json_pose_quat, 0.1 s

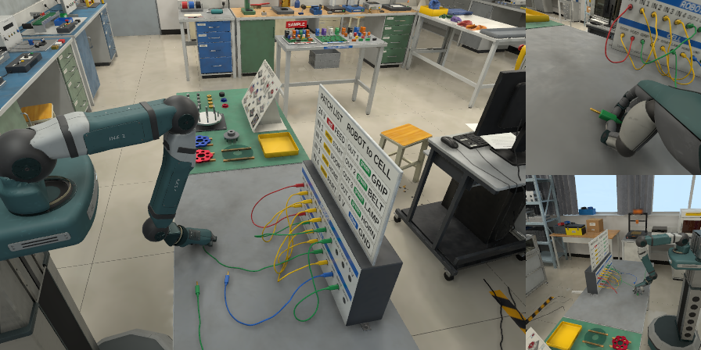R 410 127 -4, 12 42 -90, 97 -26 0, 2, tips 18 34 106, 18 58 107, 6 44 68. Base. Camera 333 -722 889, 27 77 -58, 95 -32 1
{"arm": {"position": [0.410, 0.127, -0.004], "rotation": [0.134, -0.773, -0.594, -0.178], "gripper": 0.002, "thumb": [0.018, 0.034, 0.106], "index": [0.018, 0.058, 0.107], "middle": [0.006, 0.044, 0.068]}, "base": [0.000, 0.000, 0.000]}

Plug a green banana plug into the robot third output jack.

{"arm": {"position": [0.416, 0.127, -0.006], "rotation": [0.171, -0.797, -0.513, -0.271], "thumb": [0.017, 0.033, 0.107], "index": [0.018, 0.057, 0.107], "middle": [0.006, 0.044, 0.069]}, "base": [0.000, 0.000, 0.001]}
